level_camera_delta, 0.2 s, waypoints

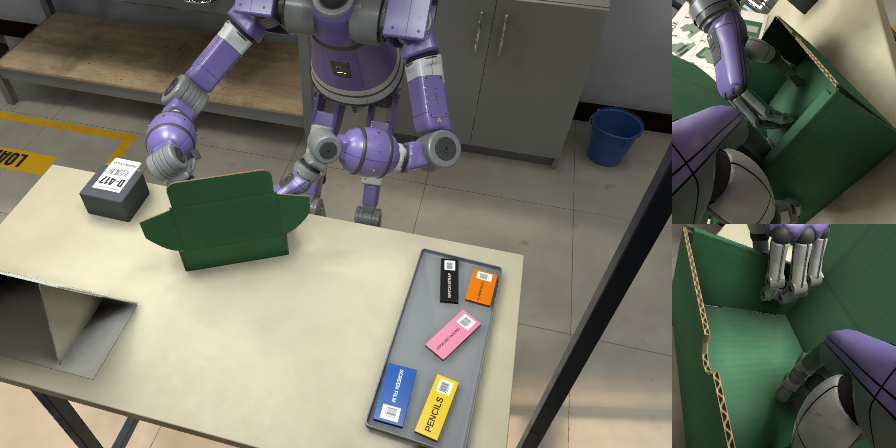R -298 1099 968, 0 100 -1, 85 0 -53, 44, tips 15 17 124, 21 77 125, 4 76 125, -12 76 122. L -145 1074 971, 1 93 -36, 96 9 25, 4, tips 16 -40 122, 21 -58 124, 4 -60 124, -12 -62 121. Base. Camera 1916, -1 74 67, 100 2 0

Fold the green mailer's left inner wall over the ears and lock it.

R500504501501500500498t501502500i500498500m500500501r500500500 L499505501501500495496t504475489i499511496m500507497r500504499 B500500500
